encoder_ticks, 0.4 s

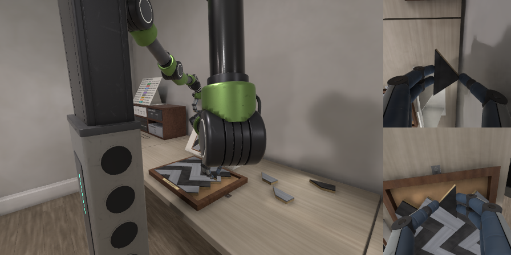R joints -56 -20 111 -34 -71 -117, 286 -15 888, -2 0 -100, -100 2 2, 29, tips 0 -23 145, 12 23 146, -12 23 146. L joints 32 56 34 25 -60 136, 717 573 1062, -3 0 -100, 100 -8 -3, 43, tips 0 30 145, 12 -30 147, -12 -30 147. Torso joints 769. Base. Camera -217 -501 1235, 61 76 -21, 78 -62 -1
1409,1817,3311,1662,1245,715,29,0,-23,145,12,23,146,-12,23,146,2411,2681,2432,2337,1371,3596,43,0,30,145,12,-30,147,-12,-30,147,769,0,0,2048

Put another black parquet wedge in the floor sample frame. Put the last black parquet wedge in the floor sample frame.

1211,1768,3306,1621,1183,894,14,0,-15,143,12,16,145,-12,16,145,2411,2682,2430,2337,1372,3596,28,0,22,143,12,-24,145,-12,-22,145,769,0,0,2048
